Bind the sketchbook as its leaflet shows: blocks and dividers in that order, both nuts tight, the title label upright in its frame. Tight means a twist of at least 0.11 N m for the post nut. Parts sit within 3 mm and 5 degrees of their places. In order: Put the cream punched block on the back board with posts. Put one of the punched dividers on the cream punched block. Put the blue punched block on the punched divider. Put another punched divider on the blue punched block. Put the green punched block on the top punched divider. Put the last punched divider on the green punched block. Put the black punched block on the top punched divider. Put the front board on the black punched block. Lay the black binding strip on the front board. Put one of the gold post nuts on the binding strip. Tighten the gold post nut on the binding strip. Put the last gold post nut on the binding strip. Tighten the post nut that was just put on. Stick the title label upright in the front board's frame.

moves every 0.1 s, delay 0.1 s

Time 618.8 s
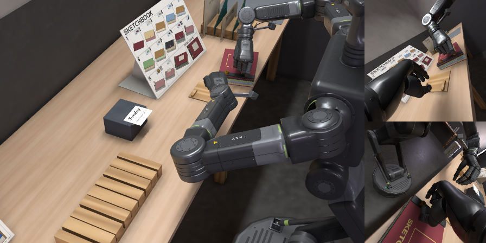C541 R562744593500600500500500400012t517528607i517567608m506544574r490540566l479539560e635681612 L531733552496585553506553416015t515468625i521438625m504438625r488437622l473435609e504699432

R501499498501445499500e457503496
R502499499501454500500
R501499499501472500500
R501500499501488499500
hold
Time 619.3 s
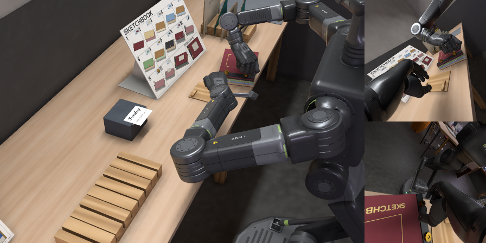C541 R562744593500600500568500427012t517528607i517567608m506544574r490540566l479539560e617683611 L531733552496585553506553416015t515468625i521438625m504438625r488437622l473435609e504699432

hold
hold
R500503498t500501500i500499500
R501507498t500502499i500498499
R501509499500500501500t500501500i500498500
R501508499t500502499i500497499
